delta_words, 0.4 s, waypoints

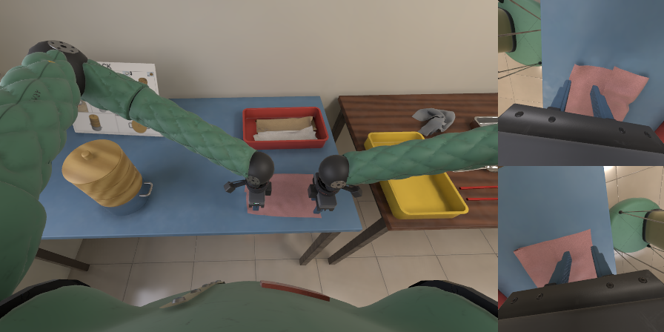R 228 698 321, 0 100 0, -2 0 -100, 38. L 22 699 332, 0 100 0, 3 0 100, 38. Base. Head 0 55. Camera 754, 0 82 57, 100 0 0

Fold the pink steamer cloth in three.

R down 41 near 2 tipaway 0 L left 2 down 41 near 5 tipaway 0 B500500500
